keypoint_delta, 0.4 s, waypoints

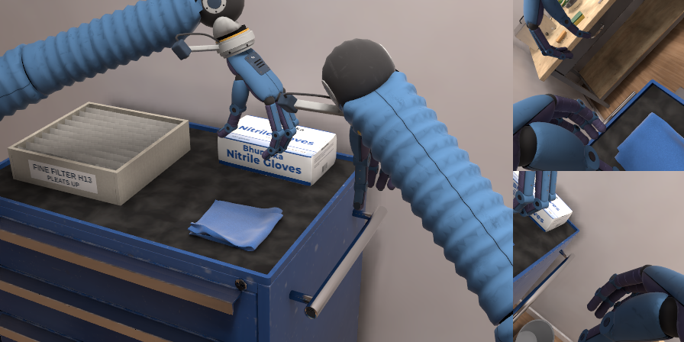R 154 514 914, 0 100 0, 49 0 87, 50, tips 15 9 144, 23 73 142, 6 74 142, -10 74 138. L -27 518 1096, -18 98 10, -86 -20 47, 76, tips 15 3 142, 23 -88 142, 6 -88 142, -11 -89 137. Camera 1639, -1 47 88, 100 1 0

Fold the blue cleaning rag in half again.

done
